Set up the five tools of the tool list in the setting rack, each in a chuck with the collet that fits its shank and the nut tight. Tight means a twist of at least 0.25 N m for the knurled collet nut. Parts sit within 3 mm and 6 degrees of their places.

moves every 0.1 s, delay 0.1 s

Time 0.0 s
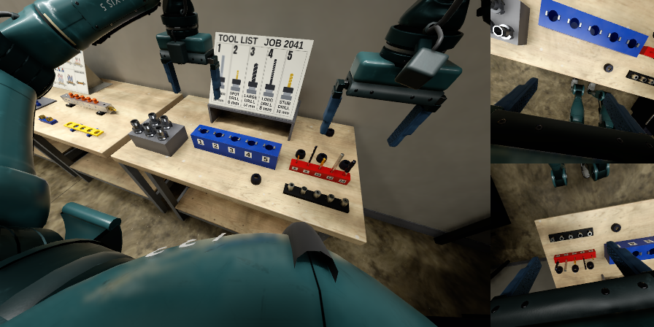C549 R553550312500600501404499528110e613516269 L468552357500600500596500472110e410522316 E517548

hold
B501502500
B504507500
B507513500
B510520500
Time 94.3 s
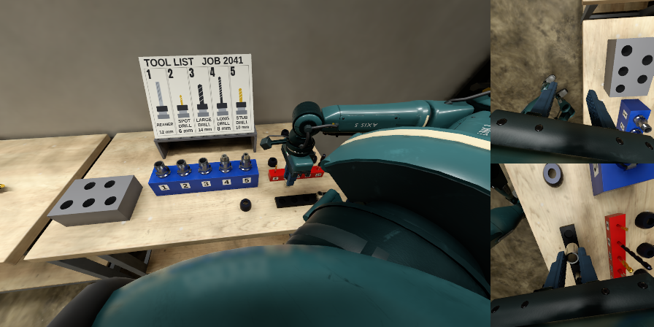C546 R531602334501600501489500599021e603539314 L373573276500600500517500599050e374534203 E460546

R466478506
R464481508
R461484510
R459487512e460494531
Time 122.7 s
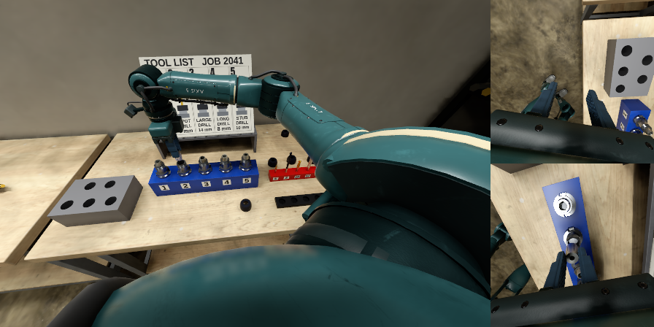C546 R443591351501600500490500599021e518543346 L373574276500600500517500599050e374535203 E460546

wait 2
R500500500
hold
R500501501
R500502501
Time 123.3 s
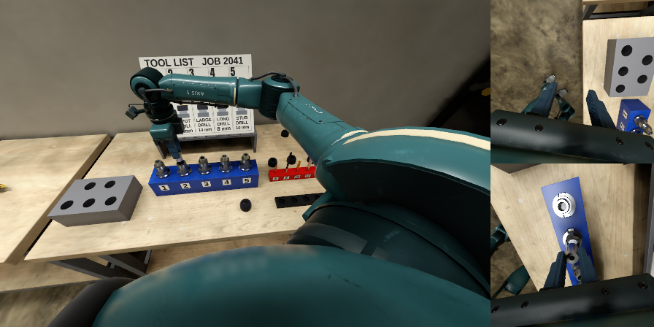C546 R443592351501600500490500599021e518543346 L373574276500600500517500599050e374535203 E460546

R501504501
R501505501
R501506501
R500506500
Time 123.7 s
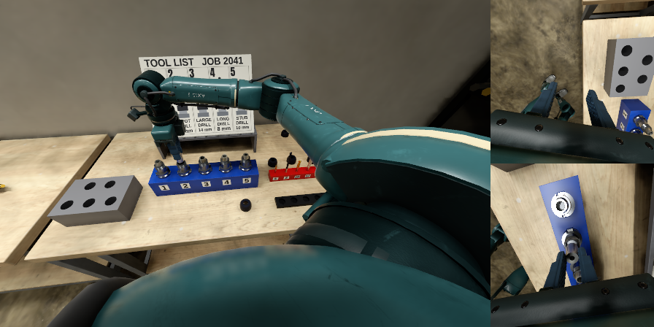C546 R443594352501600500489500599021e518544346 L373574276500600500517500599050e374535203 E460546

R499505500
R499505500
R500505500
R501506500
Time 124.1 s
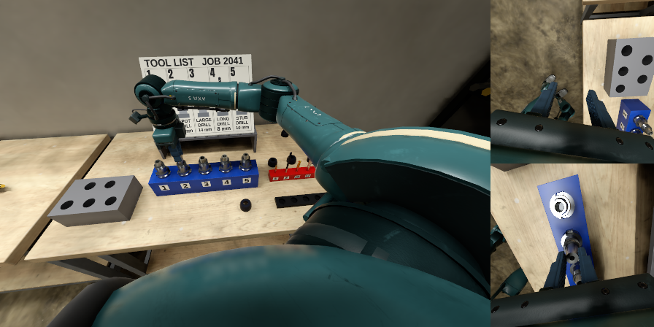C546 R443597352501600501489500599021e518545346 L373574276500600500517500599050e374535203 E460546

R501506501
R500505501
R500505501
R500506500
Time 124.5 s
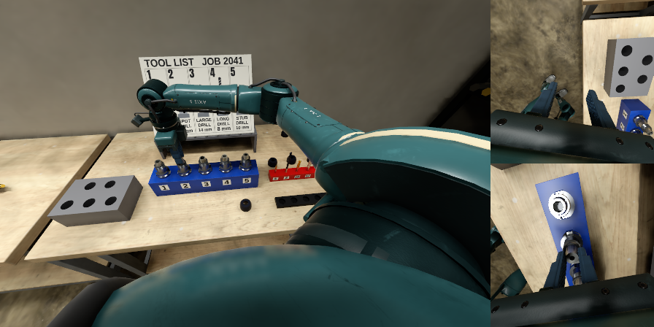C546 R443599352501600500489500599021e518546346 L373574276500600500517500599050e374535203 E460546

R500506500
R500505500
R500504500
R500503500
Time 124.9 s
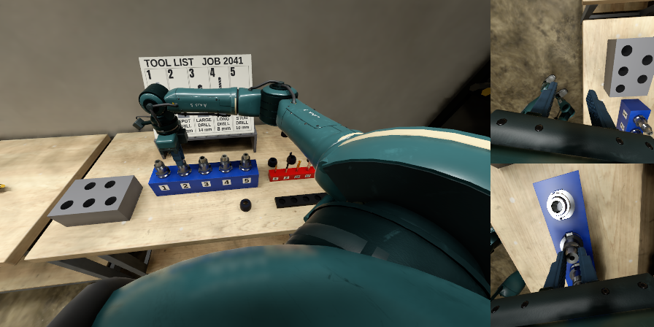C546 R443601352501600501490499599021e518548346 L373574276500600500517500599050e374535203 E460546

hold
R500500500
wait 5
R500500500500500500517
hold
hold
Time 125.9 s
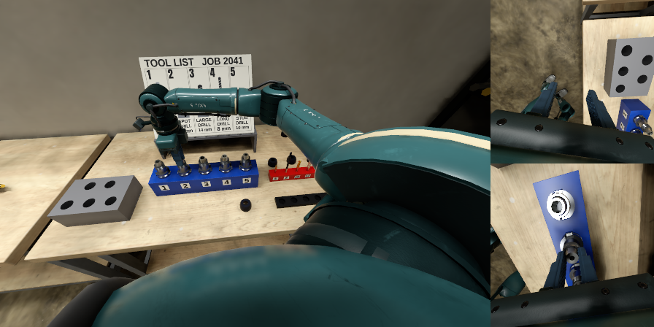C546 R443601352501600501490499599028e518548346 L373574276500600500517500599050e374535203 E460546

hold
hold
hold
R500496500
R500492501
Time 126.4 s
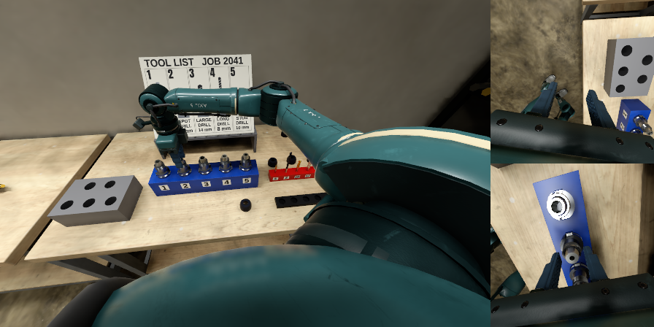C546 R443601352501600501490500599038e518548346 L373574276500600500517500599050e374535203 E460546

R500485500
R503480500500500500503
R513479501
R525484503500500500497
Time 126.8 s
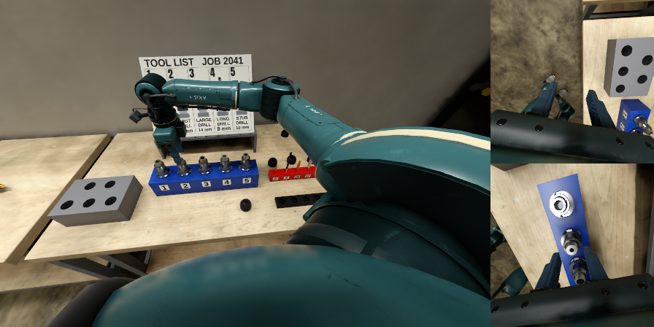C546 R445593352501600501490499599041e520544347 L373574276500600500517500599050e374535203 E460546

R536491504
R543496504500500500493
R545500505
R545501505
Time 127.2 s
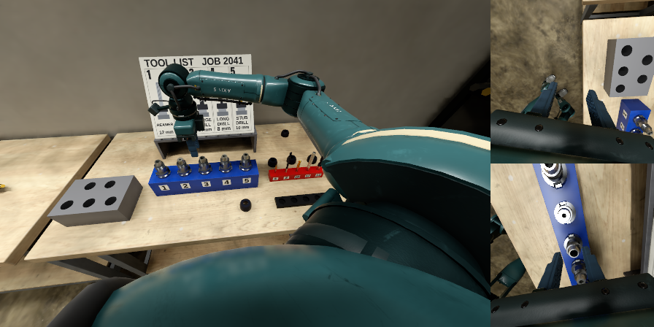C546 R462590354500600501490499599033e538543349 L373574276500600500517500599050e374535203 E460546

R544501506
R544501506499500499497
R545500505
R546500503
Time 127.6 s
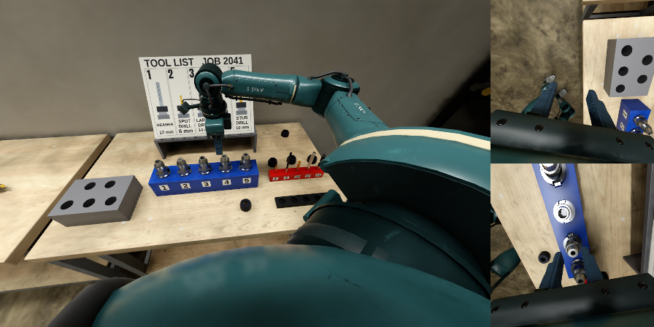C546 R482591356500600501490499599030e556543347 L373574276500600500517500599050e374535203 E460546

R546501504
R547502505500500500497
R547501506500500500507
R547501506
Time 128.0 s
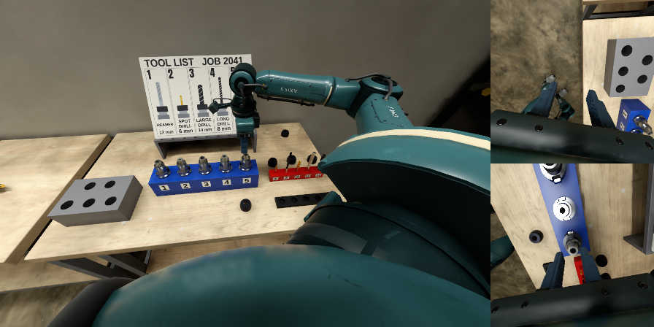C546 R502591358500600501490499599027e576542340 L373574276500600500517500599050e374535203 E460546

R546501505
R544503505500500499496
R542509504
R538517503
